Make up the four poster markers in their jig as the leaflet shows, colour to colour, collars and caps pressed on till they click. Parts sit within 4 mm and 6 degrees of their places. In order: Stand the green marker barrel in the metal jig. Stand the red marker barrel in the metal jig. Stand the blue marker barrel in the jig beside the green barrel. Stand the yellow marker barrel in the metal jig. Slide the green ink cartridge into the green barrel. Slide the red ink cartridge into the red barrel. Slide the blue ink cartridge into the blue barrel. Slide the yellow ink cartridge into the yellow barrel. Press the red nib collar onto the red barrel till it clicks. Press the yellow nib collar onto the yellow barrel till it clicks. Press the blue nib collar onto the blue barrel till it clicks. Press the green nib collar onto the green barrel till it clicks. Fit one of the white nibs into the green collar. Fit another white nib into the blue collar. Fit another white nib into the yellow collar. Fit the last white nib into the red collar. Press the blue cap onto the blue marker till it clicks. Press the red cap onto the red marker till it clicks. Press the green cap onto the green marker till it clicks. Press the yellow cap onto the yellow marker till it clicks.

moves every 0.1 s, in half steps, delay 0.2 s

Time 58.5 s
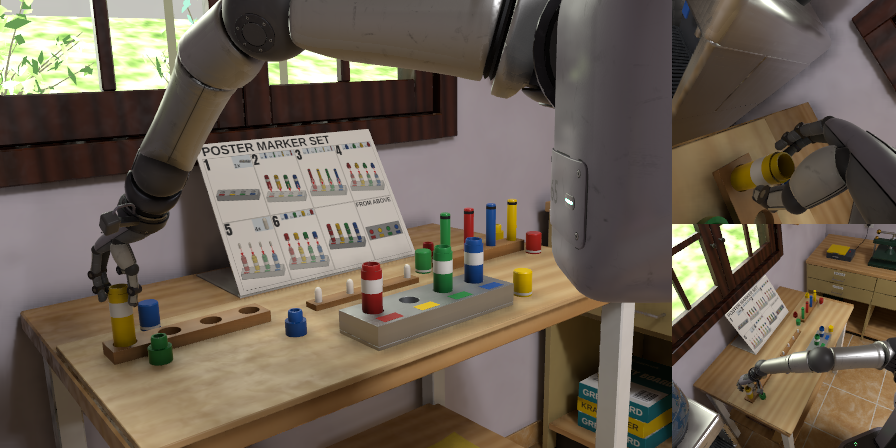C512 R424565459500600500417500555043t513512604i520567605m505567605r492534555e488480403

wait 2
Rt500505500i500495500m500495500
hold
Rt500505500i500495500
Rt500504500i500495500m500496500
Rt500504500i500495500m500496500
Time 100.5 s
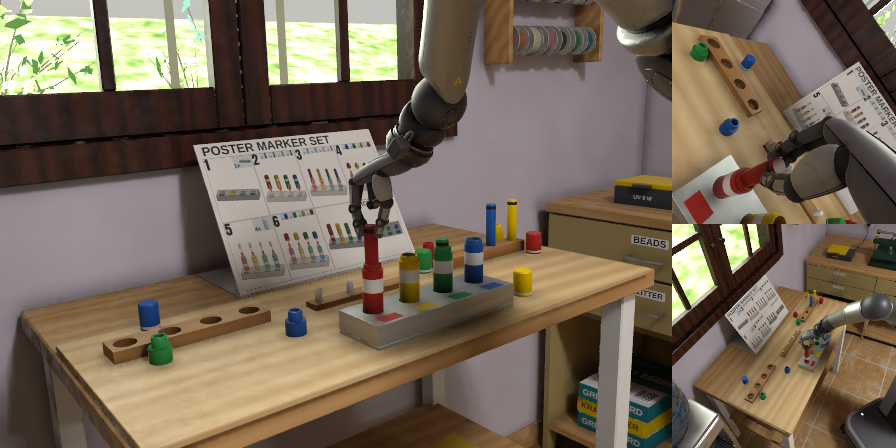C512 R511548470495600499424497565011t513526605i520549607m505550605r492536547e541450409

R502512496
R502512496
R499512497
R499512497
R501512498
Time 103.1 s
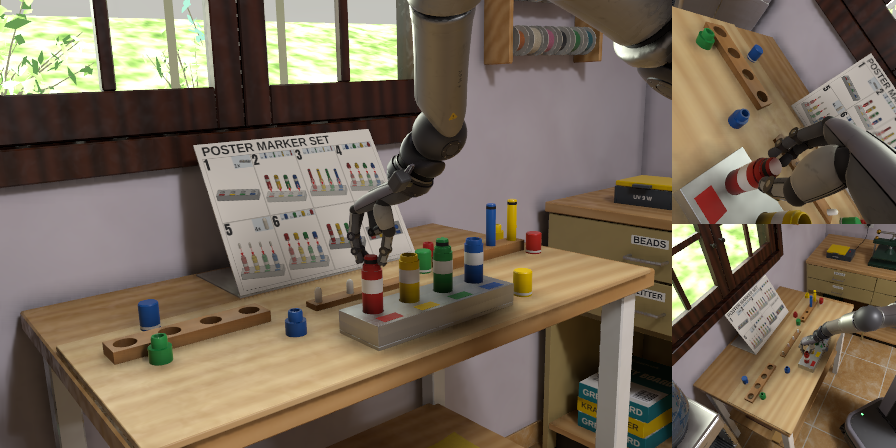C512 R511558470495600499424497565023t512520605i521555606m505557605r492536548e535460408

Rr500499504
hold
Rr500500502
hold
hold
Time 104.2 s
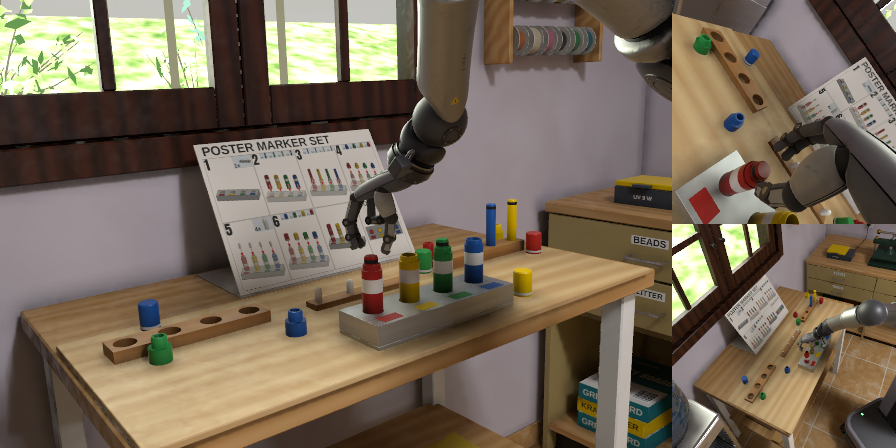C512 R511552470495600499424496565036t512515604i520564605m505564605r492534555e538455409

R554490578500512500500
R557498589498514499500
R561502591499514497500
R561500591501514498500
R560498588501514498500
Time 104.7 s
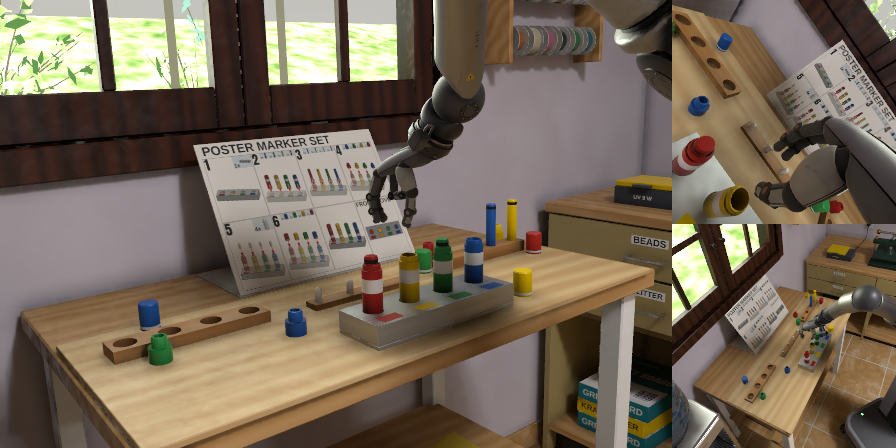C512 R521547485495600499429497570036t512515604i520564605m505564605r492534555e541449420

R558496587501516498500e516502576
R557496586501516498500e522502575
R557496584501516498500
R560498583501516498500
R564498585501516498500
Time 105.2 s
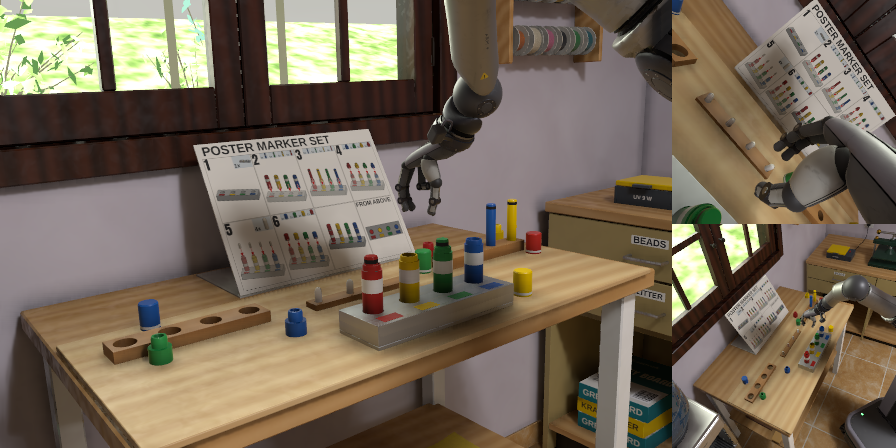C512 R533547505496600499437498578036t512515604i520564605m505564605r492534555e543449437

R565498586501516498500
R565498588501516498500
R561500586501514498500
R559502585501514498500
R557502584501514498500
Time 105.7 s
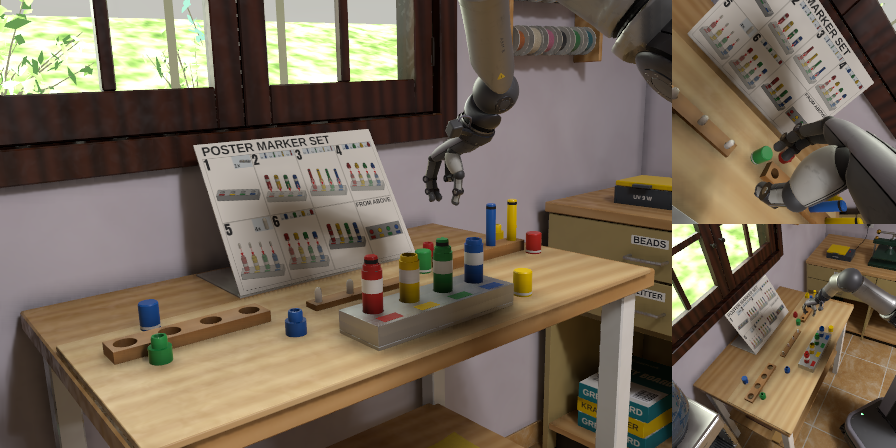C512 R547547524497600500446499584036t512515604i520564605m505564605r492534555e549452453

R557502586501516498500
R558502587501516498500
R560502588501516498500
R561500591501516498500
R560498592501516498500
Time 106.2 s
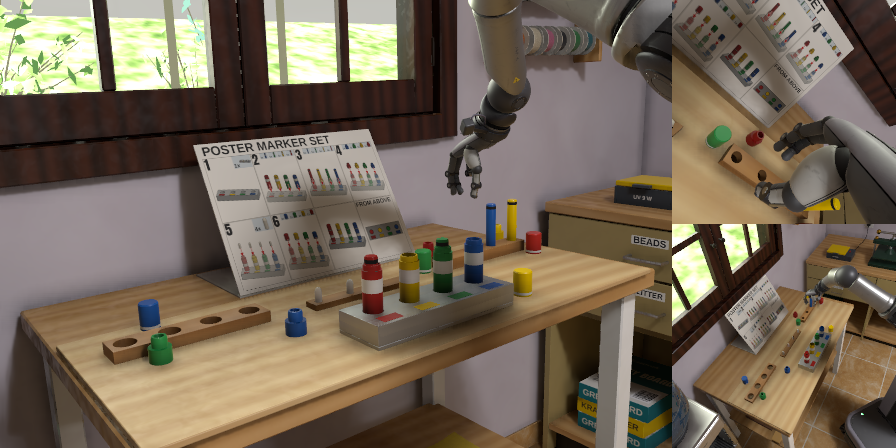C512 R558548542498600499455500589036t512515604i520564605m505564605r492534555e556458466

R557500589503514499500
R555504581503512499500
R549508571
R542514558
R531524541
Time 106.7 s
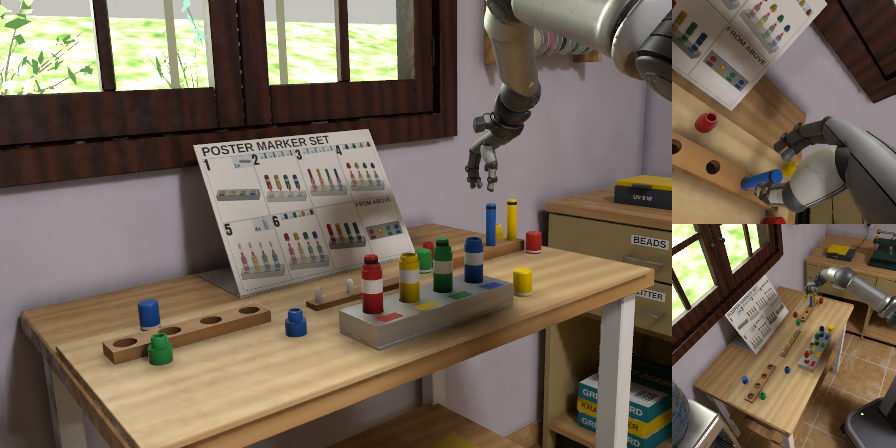C512 R571549563499600500466500594036t512515604i520564605m505564605r492534555e564468478

R517534524
R506532510500502500500
R501526503
hold
hold
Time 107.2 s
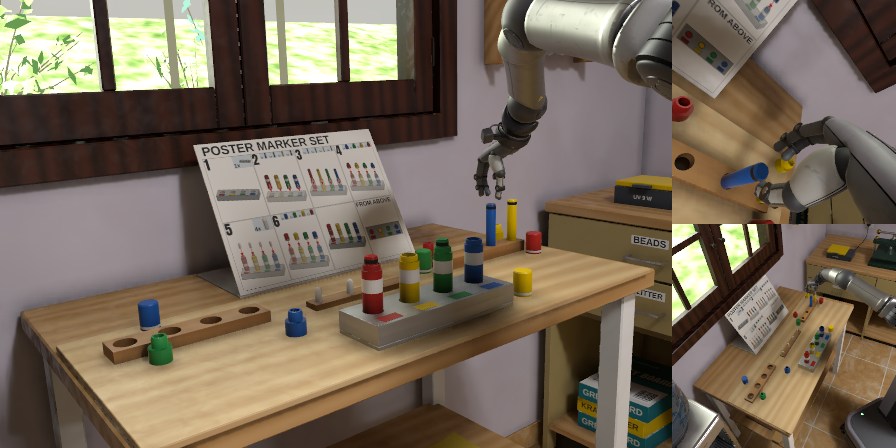C512 R576554571499600500467500594036t512515604i520564605m505564605r492534555e571478485

R499500497
hold
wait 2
R500510496t500503500i500498500m500499500
R500520496t501508499i499496499m500496499r500500499
R502526496t500503500i500498500m500498500r500499500
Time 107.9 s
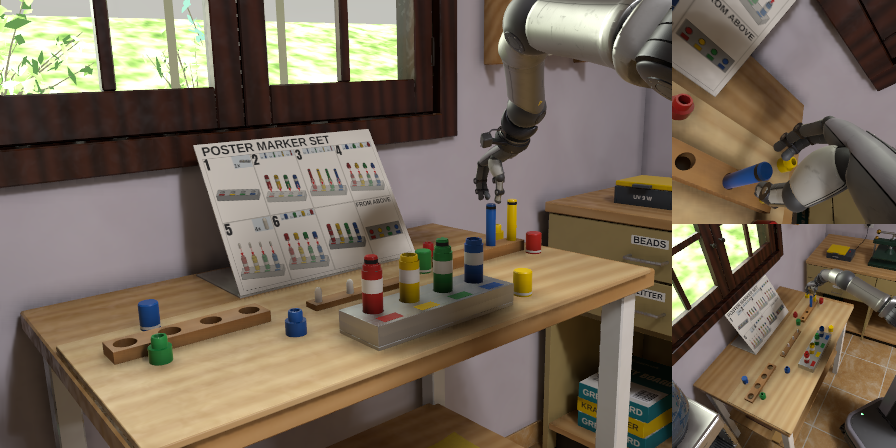C512 R576556571499600500467500594036t512515604i520564605m505564605r492534555e572479485

R501524498502498501500t500508499i499496500m500496499r500500499
Rt500497500i500501500m501500500r500500501
hold
hold
hold
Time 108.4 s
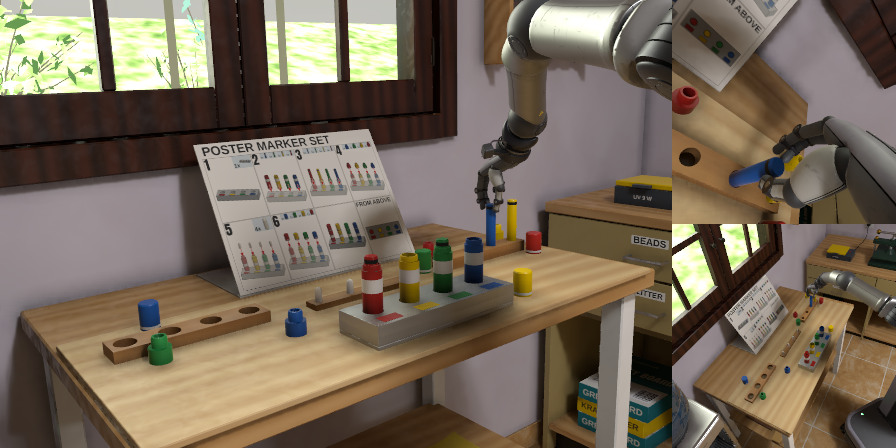C512 R576561571499600500466499594027t513521604i519560605m505561605r492534555e574481486

R501498498
hold
Rt500504500i500496500m499496500
hold
Rm500496500
Rt500503500i500496500m500496500
Rt500503500m500496500
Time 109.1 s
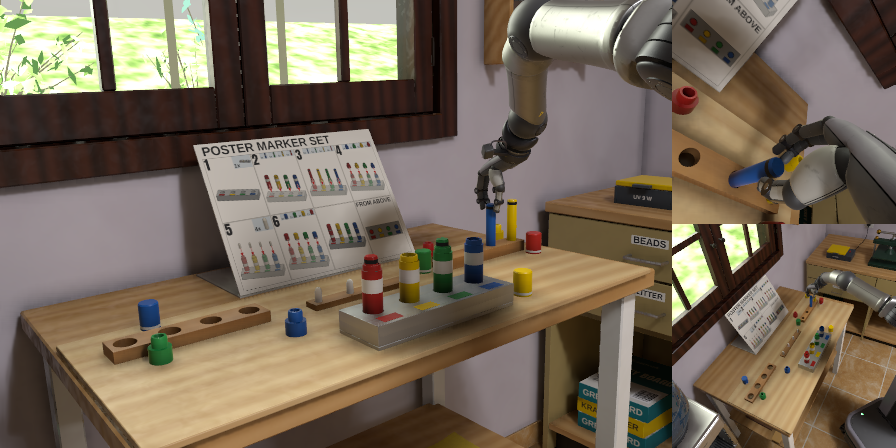C512 R576561571499600500466499594025t513520604i520559605m505558605r492534556e574481486

Ri500497500m500496500
Rt499503500i500496500m500496500
Rt499503500m500496500
Rt500503500i500496500m500496500
Rt500499500i500496500m500496500
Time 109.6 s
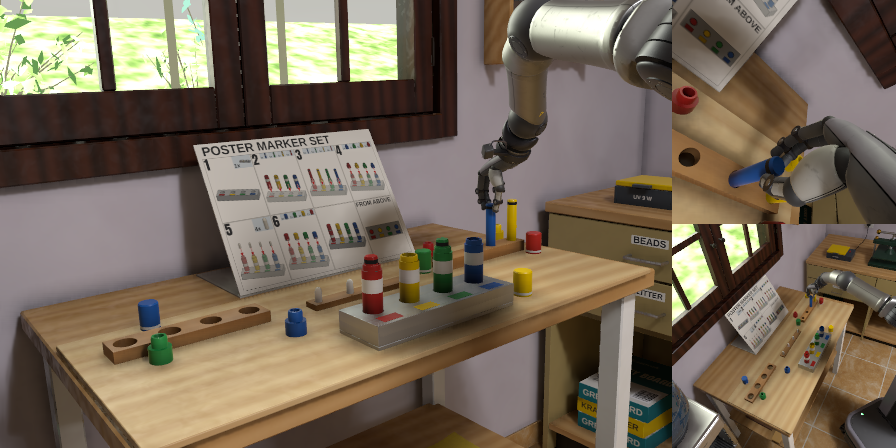C512 R576561571499600500466499594017t513524604i520554605m505552605r492534556e574481486

Ri500496500m500501500
Rt500504499i500500499m500499499
Rt501512497i500499499m500497498r500500498
Rt501514497i499498499m500495498
Rt501509498m500496499r500500497
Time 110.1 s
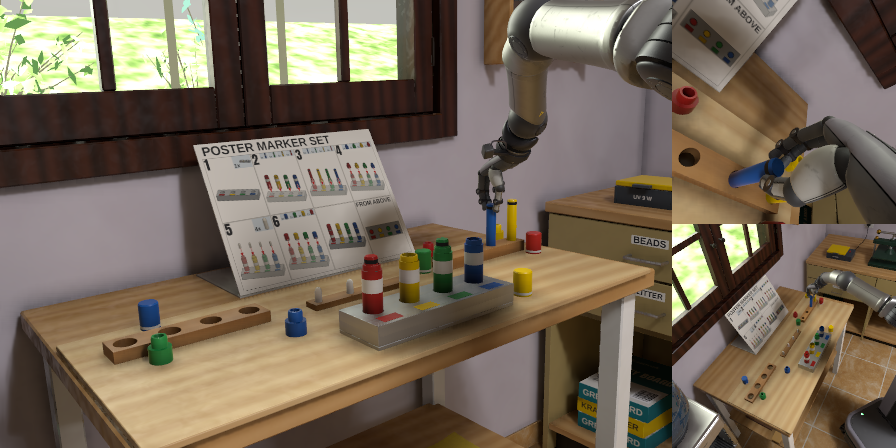C512 R576561571499600500466499594015t512524604i520551605m505551605r492534556e574481486

R499498497t501509498i499495499m500495498
R499496497m499494497r500500498
R499488497r500500498
R500476496t500510497i499495498r500500498
R497460496t500512496i499494498m500494498r500500498
R497448496r500500498
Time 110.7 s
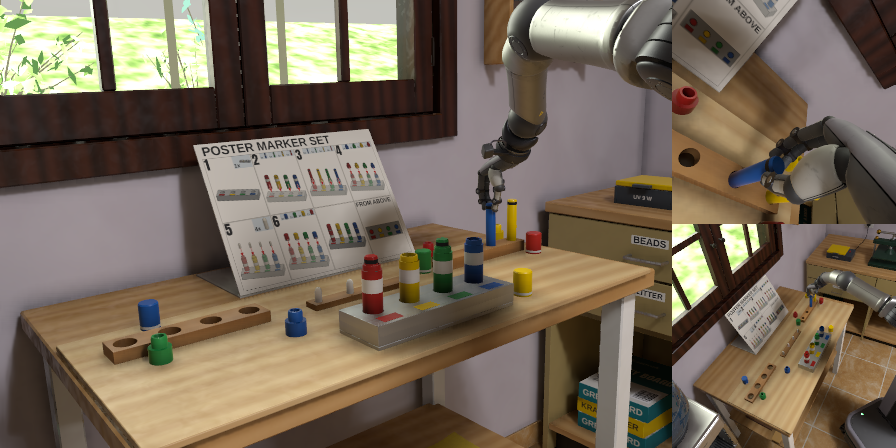C512 R576561571499600500466499594013t513526604i520552605m505550605r492534552e574481486

R498434499r500500498
R500422500e480478487
R501410498m500493497r500501498
R499402493501498498500
R492404476501494498500
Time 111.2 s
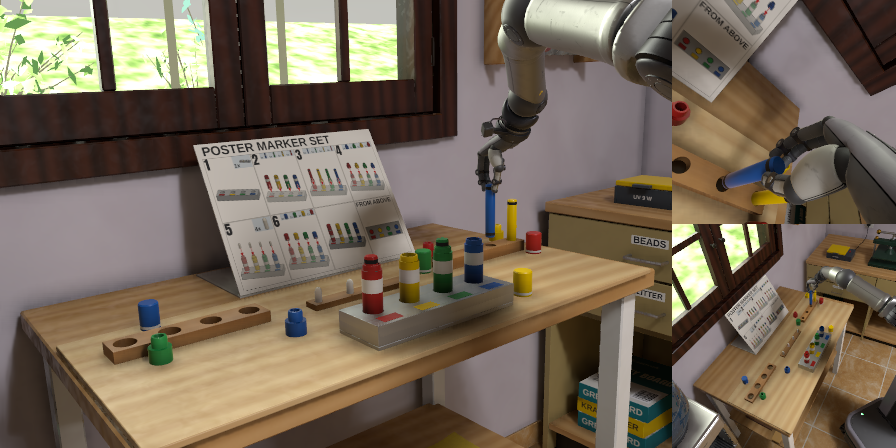C512 R576551571499600500466499594012t513526604i520552605m505550605r492534549e571476484

R484412453500490500500t501513496i499493498r500501499
R474436428500488500500
R470458410500488500500t501514496m500492497e455438440
R467480399498488499500r500501500
R464490396498488499500
